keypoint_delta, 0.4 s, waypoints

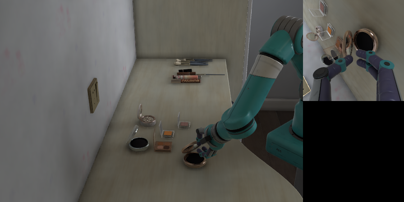R 121 672 980, -35 72 60, 35 70 -62, 5, tips 0 -8 118, 10 11 121, -10 11 120. Camera 750, -2 46 89, 100 4 0

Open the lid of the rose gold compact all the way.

R500529499500500502508511489t500493504i500503502m500503503
